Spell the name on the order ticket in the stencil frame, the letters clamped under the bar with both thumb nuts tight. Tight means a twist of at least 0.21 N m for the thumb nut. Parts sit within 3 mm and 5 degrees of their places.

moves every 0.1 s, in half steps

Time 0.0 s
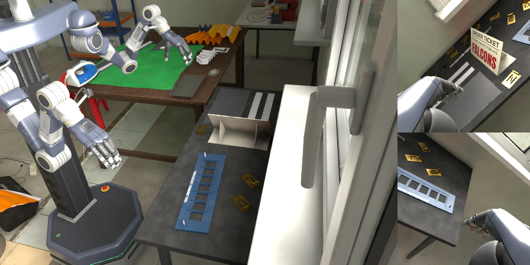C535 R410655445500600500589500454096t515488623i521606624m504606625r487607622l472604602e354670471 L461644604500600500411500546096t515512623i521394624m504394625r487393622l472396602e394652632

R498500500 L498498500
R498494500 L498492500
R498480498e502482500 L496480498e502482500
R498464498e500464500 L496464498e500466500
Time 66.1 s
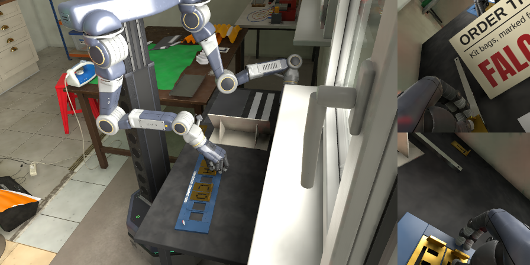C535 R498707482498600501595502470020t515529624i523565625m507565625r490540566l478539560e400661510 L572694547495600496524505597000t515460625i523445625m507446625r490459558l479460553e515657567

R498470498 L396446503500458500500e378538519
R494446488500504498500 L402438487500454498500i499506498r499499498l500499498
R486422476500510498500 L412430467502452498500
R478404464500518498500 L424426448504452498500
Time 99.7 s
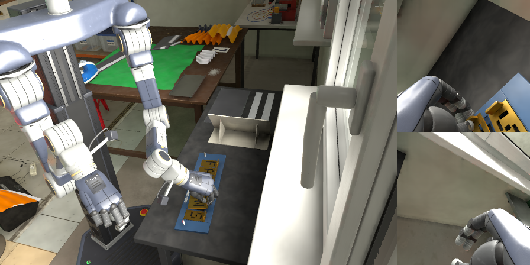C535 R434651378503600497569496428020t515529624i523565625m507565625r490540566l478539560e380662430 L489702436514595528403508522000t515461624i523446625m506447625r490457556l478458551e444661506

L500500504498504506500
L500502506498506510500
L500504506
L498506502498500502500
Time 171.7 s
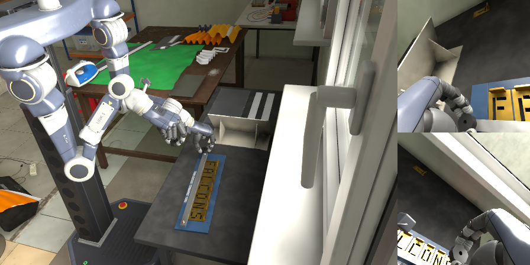C535 R466651456512599497595488472021t516527624i524563626m507563625r490543556l478542551e387662448 L489701506501600499405500470020t515473624i523440625m506437626r490457556l478458551e406664551

hold
L498502502
L498502502
L498504502
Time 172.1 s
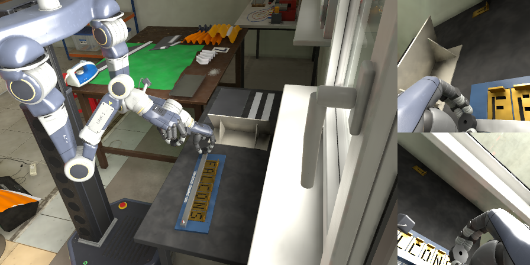C535 R466651456512599497595488472021t516527624i524563626m507563625r490543556l478542551e387662448 L489702506501600499405500470020t515473624i523439625m506437626r490457556l478458551e405664552

hold
L498502502t499488497m500506497
R498498502 Lm500507497
hold
Lm500506498
hold
L498500502500512500500
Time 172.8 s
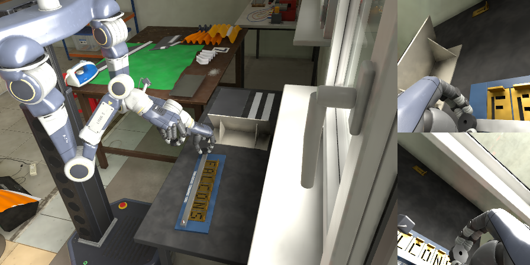C535 R466651456512599497595488472021t516527624i524563626m507563625r490543556l478542551e387662448 L489702506501600499405500470020t516474624i523440625m506438625r490457556l478458551e405663552

L498500500500530500500
L498502500500552500500
L498502500500570500500
Rt500511497i499493498 L498502500500580500500
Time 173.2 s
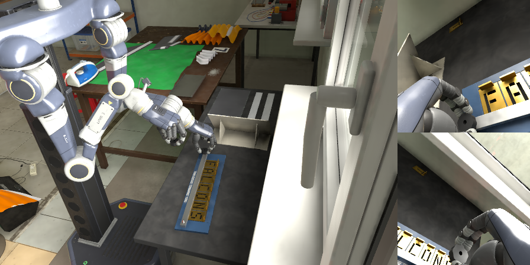C535 R466651456512599497595488472021t516527624i524563626m507563625r490543556l478542551e388662448 L489702505500600499400500506020t515474624i523440625m506438625r490457556l478458551e400663554

L498502500500582500500
L498502500500582500500
L498502500500584500500
L498502500498586500500
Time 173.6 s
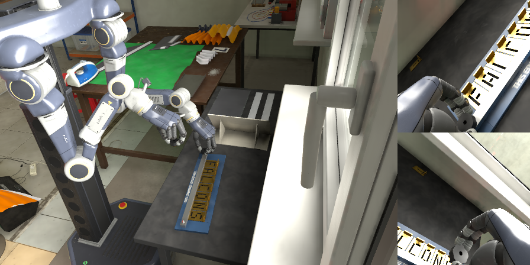C535 R466651456512599497595488472021t515527624i524563626m507563625r490543556l478542551e388662448 L488702505499600500423499564020t515474624i523440625m506438625r490457556l478458551e400663552

L498502500498590500500
L498502500500594500500
L498502502500596500500
L498500502498598500500
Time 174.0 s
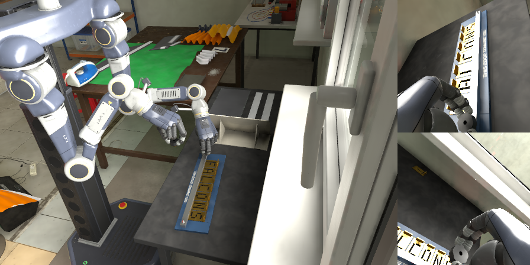C535 R466651456512599497595488472021t515527624i524563626m507563625r490543556l478542551e388662448 L487702505500600501482499598020t515474624i523440625m506438625r490457556l478458551e413663547

L498500502498598502500
L500502502500598502500
L500502502500598500500
L500500502500598500500
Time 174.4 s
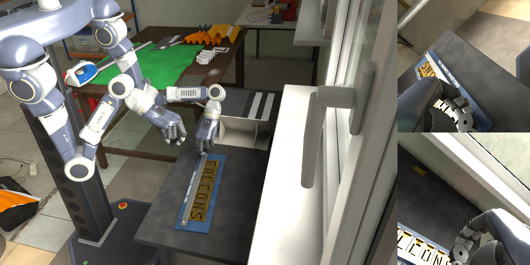C535 R466651456512599497595488472021t515527624i524563626m507563625r490543556l478542551e388662448 L487702506499600500554500584020t516474624i523440625m506438625r490457556l478458551e433659544

L500500502500596500500
L500500502500596500500
Rt502512497 L500500502500584500500
L500500500502566500500e546470504
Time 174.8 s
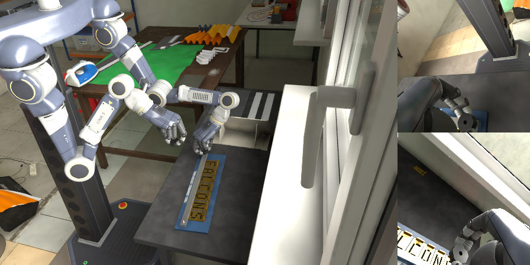C535 R466651456512599497595488472021t515527624i524563626m507563625r490543556l478542551e387662448 L487702507500600500595500531020t516474624i523440625m506438625r490457556l478458551e446652541

L500500500502540500500
L500500500500516500500t497487497i500504499
hold
hold
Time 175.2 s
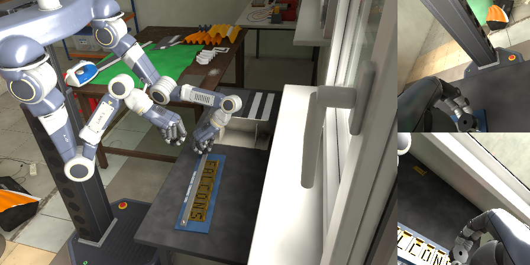C535 R466651456512599497595488472021t515527624i524563626m507563625r490543556l478542551e387662448 L487702507500600501599500513020t515473624i524440625m506438625r490457556l478458551e450649542

Lt498488497
Lt499495499i500502500m500503499
L498502498t500501500i500499500m500501500
Lt500502500i500498500m500499500
Lt500503500i500497500m500497500
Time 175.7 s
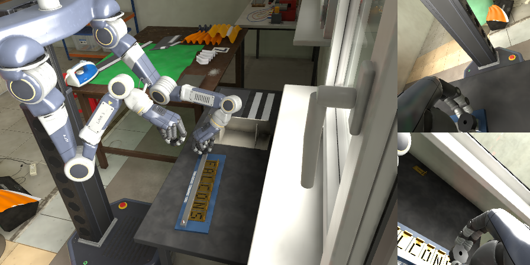C535 R466651456512599497595488472021t515527624i524563626m507563625r490543556l478542551e387662448 L487703507500600501599500513023t515476624i524438625m507436626r490457556l478458551e450649542

Lt500503500i500496500m500496500
Lt500508500i500489500m500490500r500501502l500501502
Lt500512500i500484500m500485500r500501504l500502503
Lt500508500r500503505l501502506
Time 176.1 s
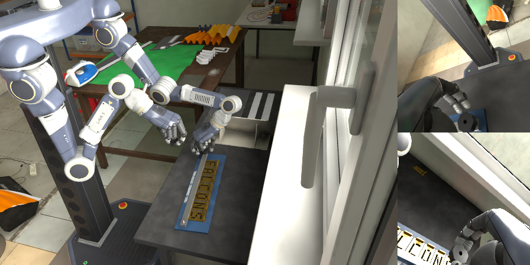C535 R466651456512599497595488472021t515527624i524563626m507563625r490543556l478542551e387662448 L487703506500600501599500513046t515485624i524424626m507424626r490458559l478460554e450649542

Li499492500r500501506l500501504
Ll500500503
Lr499499503l500500502
Lr500500502
Lr500500502
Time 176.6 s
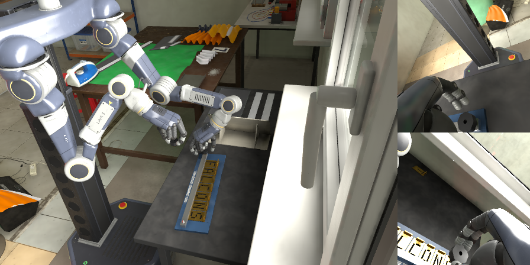C535 R466651456512599497595488472021t515527624i524563626m507563625r490543556l478542551e387662448 L487703506500600501599500513052t515487624i523420626m507420626r490459565l478460558e450649542

L498498500l500500501
L498498500500480500500r500500501
L500498498500452500500
L500498500500430500500l501501501
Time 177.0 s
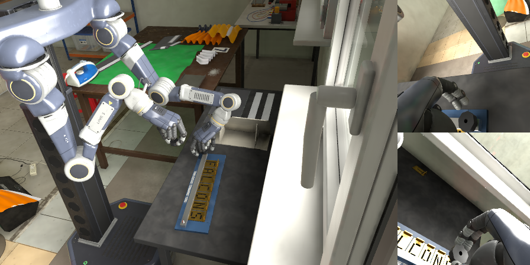C535 R466651456512599497595488472021t515527624i524563626m507563625r490543556l478542551e387662448 L488702506499600501593500537052t515487624i523420626m507420626r490459566l478460559e448651543

L498498500500416500500
L498498500500410500500
L498498500500410500500
L498498500500410500500
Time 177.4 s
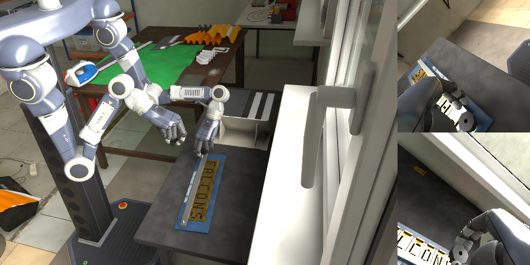C535 R466651456512599497595488472021t515527624i524563626m507563625r490543556l478542551e387662448 L488702506499600501549500587052t515487624i523420626m507420626r490459566l479461560e435658546

L498500498500410498500
L498500498500410498500
L498500498500410500500
L500500500500408500500
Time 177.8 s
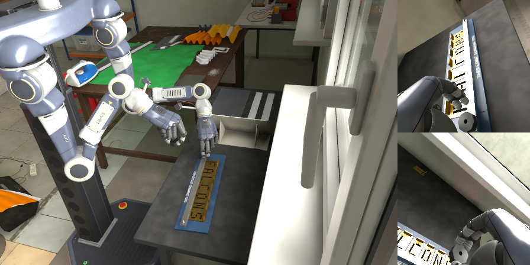C535 R466651456512599497595488472021t515527624i524563626m507563625r490543556l478542551e387662448 L488702506499600500481500598052t515487624i523420626m507420626r490459566l479461560e416663548

L498498498502408500500
L498498498502412498500
L498500496500414498500
L498500496500416500500
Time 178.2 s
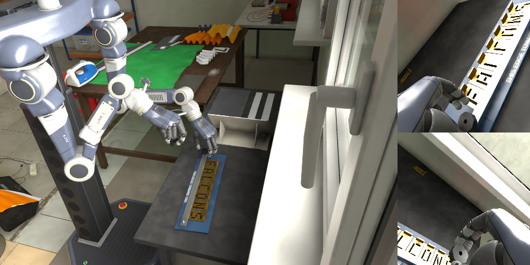C535 R466651456512599497595488472021t515527624i524563626m507563625r490543556l478542551e387662448 L488702505499600500423499564052t515487624i523420626m507420626r490459566l479461560e400663552

L500498496502418500500
L500500496502420498500
L498500496500420500500
L498500498500418500500
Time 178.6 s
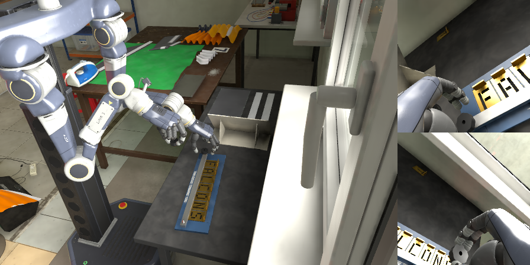C535 R466651456512599497595488472021t515527624i524563626m507563625r490543556l478542551e387662448 L488702505499600499400499508052t515487624i523420626m507420626r490459566l479461560e399663554

L500498500502424498500
L500498500502438498500
L500498500500462500500
hold
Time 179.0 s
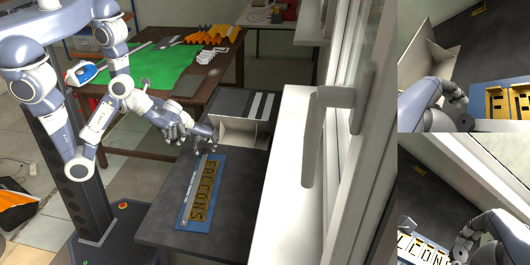C535 R466651456512599497595488472021t515527624i524563626m507563625r490543556l478542551e387662448 L489702505500600500405500470052t515487624i523420626m507420626r490459566l479461560e406663552

L498500500
hold
hold
L504500506
L510502512502502500500
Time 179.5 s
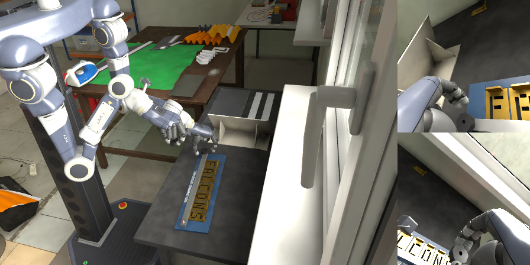C535 R466651456512599497595488472021t515527624i524563626m507563625r490543556l478542551e387662448 L489702505500600500405500470052t515487624i523420626m507420626r490459566l479461560e407663551

L512500512
L512500510
L510498516
L510498526
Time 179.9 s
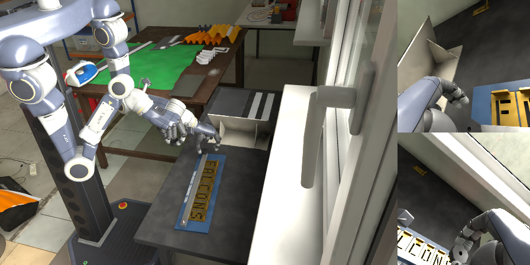C535 R466651456512599497595488472021t515527624i524563626m507563625r490543556l478542551e387662448 L492702508500600501404500471054t516489624i523420626m507420626r490459566l479461560e407663551

L514498528
L520498522t498495500
L526498514t498493500
L530498502t500490500
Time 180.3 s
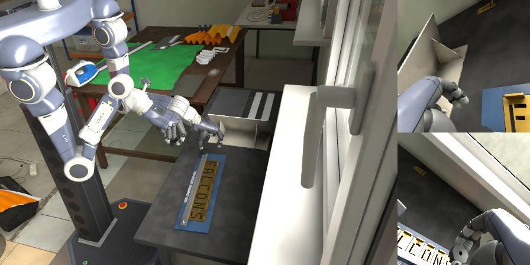C535 R465651456512599497595488472021t515527624i524563626m507563625r490543556l478542551e387662448 L496702513499600501404500471058t512493624i523420626m507420626r490459566l479461560e407663551

L526498488t503490500
L520498478t505491500
L508498470t507495500
L496498468t507500500
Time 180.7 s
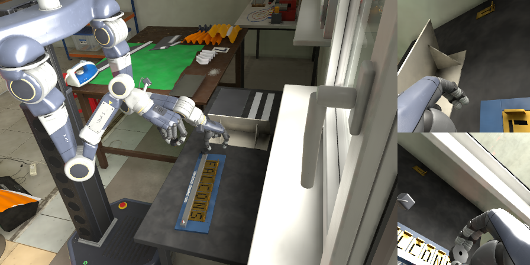C535 R466651456512599497595488472021t515527624i524563626m507563625r490543556l478542551e387662448 L500702509500600501404500471045t512480624i523420626m507420626r490459566l479461560e412663549

L486498472t507503501
L478500478t505507501
L470500488t502509501
L466500500t499509501
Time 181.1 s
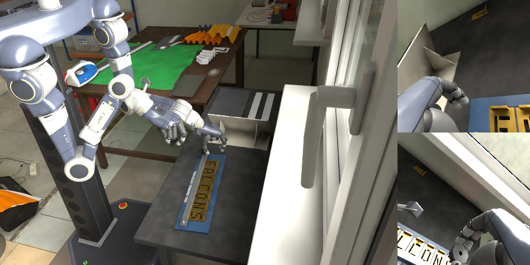C535 R466651456512599497595488472021t515527624i524563626m507563625r490543556l478542551e387662448 L497702505500600501404500471047t520481624i523420626m507420626r490459566l479461560e412663549

L472500510t497508500
L476502518t495508500
L488502526t493505500
L498502530t493502500
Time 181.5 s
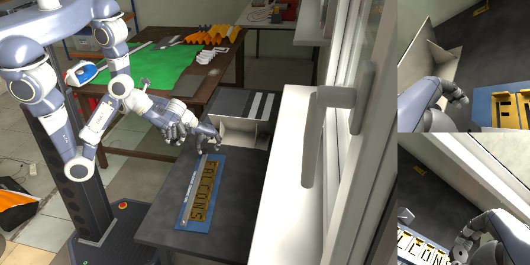C535 R465651456512599497595488472021t515527624i524563626m507563625r490543556l478542551e387662448 L492702508500600501404500471056t518491625i523420626m507420626r490459566l479461560e407663551

L508500526t495499500
L518498522t496496500
L524498512t500496500
L526498500t502494500
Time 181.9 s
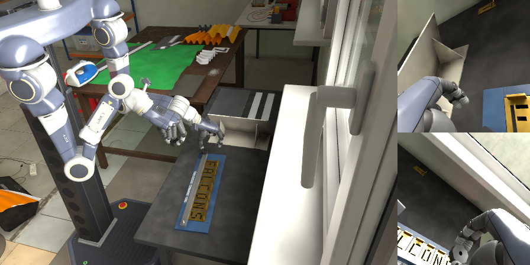C535 R466651456512599497595488472021t515527624i524563626m507563625r490543556l478542551e387662448 L496702513500600501404500471056t511490624i523420626m507420626r490459566l479461560e407663551

L524498488
L520498478t505494500
L510500470t507495500
L498500466t509499500
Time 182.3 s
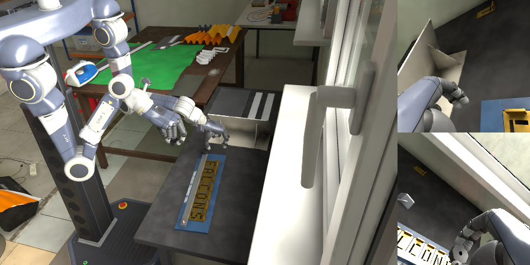C535 R466651456512599497595488472021t515527624i524563626m507563625r490543556l478542551e387662448 L501702510500600501404500471047t510482624i523420626m507420626r490459566l479461560e412663548

L486500468t509503500
L474500476t506506501
L468500488t503508501
L470498500t500507501
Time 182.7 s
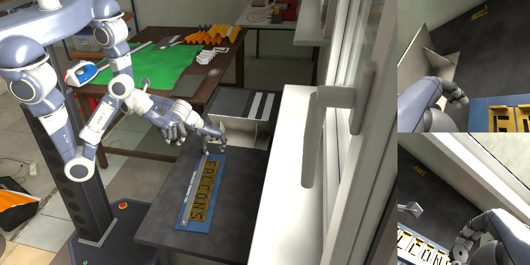C535 R466651456512599497595488472021t515527624i524563626m507563625r490543556l478542551e387662448 L497702505500600501404500471049t521483624i523420626m507420626r490459566l479461560e412663548

L472500510t497506500
L478500516t496504500
L488498514t495502500
Lt496500500
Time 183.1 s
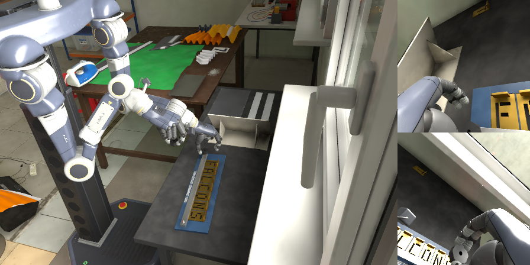C535 R466651456512599497595488472021t515527624i524563626m507563625r490543556l478542551e387662448 L492702507500600501404500471056t518490624i523420626m507420626r490459566l479461560e408663551

Lt496498500
hold
Lt497496500
L500500512
L504500524t498495500
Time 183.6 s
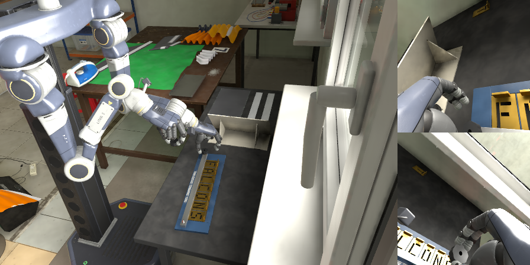C535 R466651456512599497595488472021t515527624i524563626m507563625r490543556l478542551e387662448 L492702508500600501404500471056t515491625i523420626m507420626r490459566l479461560e407663551

L510500528t498494499
L518500524
L526500512t500492499
L530500500t502492500
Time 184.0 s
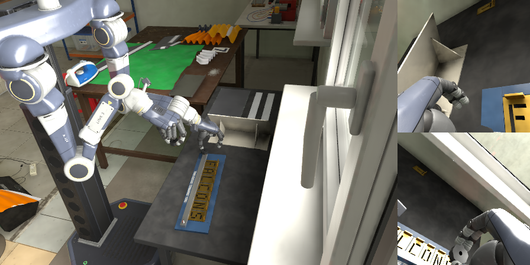C535 R466651456512599497595488472021t515527624i524563626m507563625r490543556l478542551e387662448 L496703512499600501404500471055t511489624i523420626m507420626r490459566l479461560e407663551

L526498490t504492500
L520498480t506493500
L508498472t507497501
L498498468t507501501
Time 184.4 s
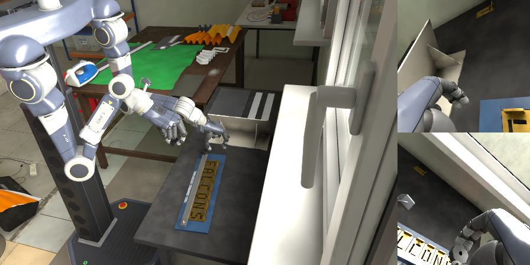C535 R466651456512599497595488472021t515527624i524563626m507563625r490543556l478542551e387662448 L500703509500600501404500471044t512479623i523420626m507420626r490459566l479461560e412663548

L486498472t506505501
L478500478t504507501
L472500488t501508501
L468502498t499509501
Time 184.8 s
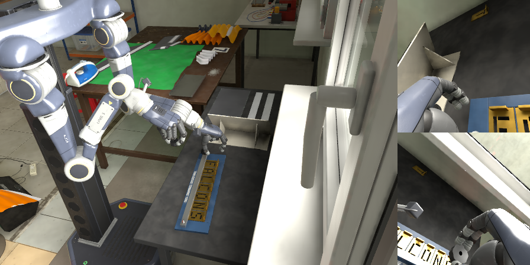C535 R466651456512599497595488472021t515527624i524563626m507563625r490543556l478542551e387662448 L497702505500600501404500471046t520480624i523420626m507420626r490459566l479461560e412663548

L470502510t497510500
L478500520t495507500
L490500528t495503499
L500500530t496500500
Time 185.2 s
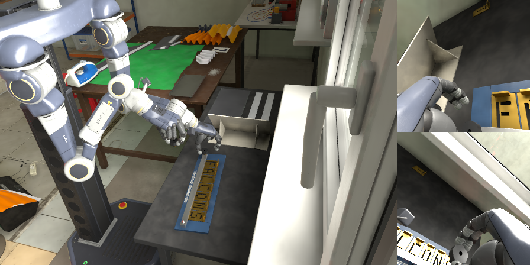C535 R465651456512599497595488472021t515527624i524563626m507563625r490543556l478542551e387662448 L492703507500600501404500471056t517490625i523420626m507420626r490459566l479461560e407663551

L510498526t497497500
Rt503512497i498492498m500496499 L518498518t499496500
L524498508t500494500
L528498500t502493500
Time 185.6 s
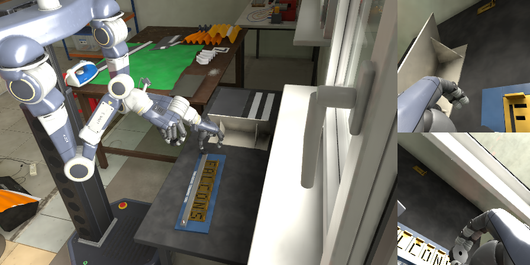C535 R466651456512599497595488472021t517527624i523563626m507562625r490543556l478542551e387662448 L496703513499600501404500471056t511491624i523420626m507420626r490459566l479461560e407663551

L524498488t504493500
L518498478t506493500
L508498470t508495500
Rt500512497 L498500466t509500501
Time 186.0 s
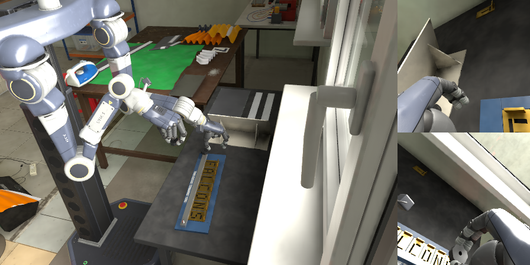C535 R466651456512599497595488472021t517527624i523563626m507562625r490543556l478542551e387662448 L500703510500600501404500471045t511480623i523420626m507420626r490459566l479461560e412663548

L486500470t508504501
L476500476t506507501
L470500486t503509501
L468500498t499510501
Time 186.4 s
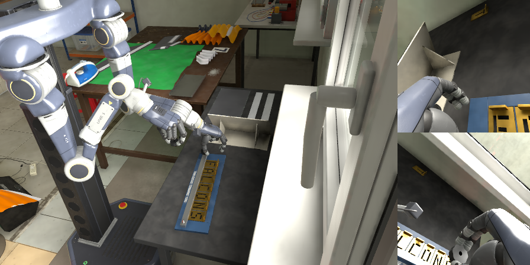C535 R466651456512599497595488472021t516527624i523563626m507562626r490543556l478542551e387662448 L497703505500600501404500471049t520483624i523420626m507420626r490459566l479461560e412663548

L472498510t497506500
L478500520t495504500
L488500524t495501499
L498500526
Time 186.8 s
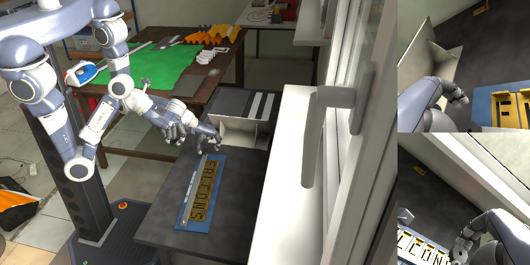C535 R466651456512599497595488472021t516527624i523563626m507562626r490543556l478542551e387662448 L492703508500600501404500471056t517490625i523420626m507420626r490459566l479461560e407663551

L508500524t497498500
L518500520t498496500
L524500512t499495500
L526498502t501493500
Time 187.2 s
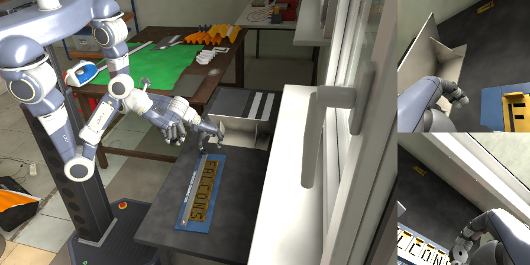C535 R466651456512599497595488472021t516527624i523563626m507562626r490543556l478542551e387662448 L495703512499600501404500471057t512492624i523420626m507420626r490459566l479461560e407663551

L524498490t503492500
L520498478t505492500
Rt500512497 L512498470t508493500
L500498466t510498501
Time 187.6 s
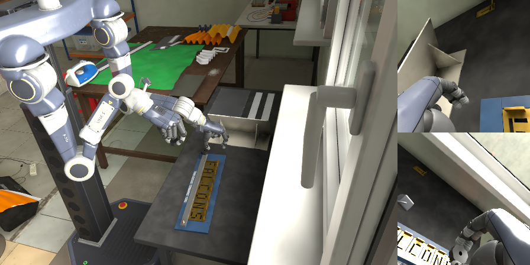C535 R466651456512599497595488472021t516527624i523563626m507562626r490543556l478542551e387662448 L500703510500600501404500471046t509480623i523420626m507420626r490459566l479461560e412663549

L486500468t510503501
L476500476t507507501
L468500488t504509501
L466500498t500510501
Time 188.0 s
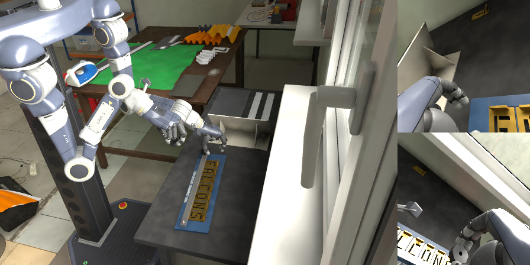C535 R466651456512599497595488472021t515527624i523563626m507562626r490543556l478542551e387662448 L497702505500600500404500471046t521481624i523420626m507420626r490459566l479461560e412663548

L470502510t497509501
L478500518t496506500
L490500524t495503500
L502500526t496501500
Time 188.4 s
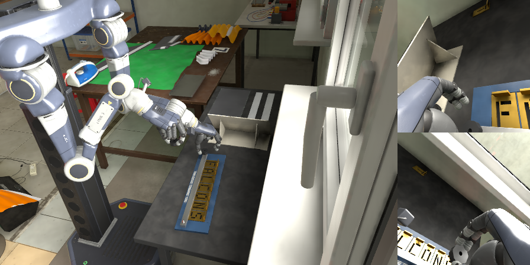C535 R466651456512599497595488472021t515527624i523563626m507562626r490543556l478542551e387662448 L492703508500600501404500471056t518491625i523420626m507420626r490459566l479461560e407663551

L510500524t496499500
L518500520t497497500
L524500512t497494500
L528498502t499492500
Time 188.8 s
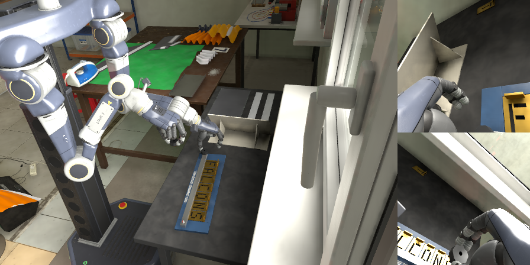C535 R466651456512599497595488472021t515527624i523563626m507562626r490543556l478542551e387662448 L495703512499600501404500471059t512494624i523420626m507420626r490459566l479461560e407663551

L526498490t502490500
L520498478t505490500
L510498470t507491500
L500498464t509497500
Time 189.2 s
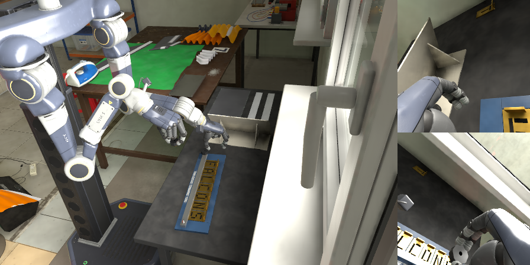C535 R466651456512599497595488472021t515527624i523563626m507562626r490543556l478542551e387662448 L500703510500600501404500471046t509481623i523420626m507420626r490459566l479461560e412663548

L486498468t509502500
L476500476t508506501
L470502488t505509501
L468502498t501511501
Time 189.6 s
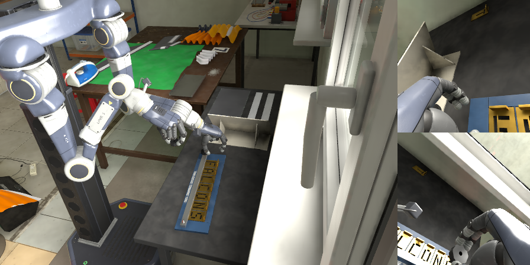C535 R466651456512599497595488472021t515527624i523563626m507562626r490543556l478542551e387662448 L497703505500600500404500471044t521479624i523420626m507420626r490459566l479461560e412663548

L470502510t497511501
L474502516t496507500
L472500510t494505500
L470498496t495500500
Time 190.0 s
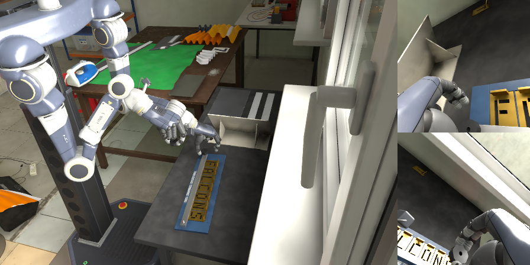C535 R466651456512599497595488472021t515527624i523563626m507562626r490543556l478542551e387662448 L491703507500600501404500471055t518490624i523420626m507420626r490459566l479461560e406663551

L478498492t497497500
hold
hold
hold
Lt500496500i500504500m500505500
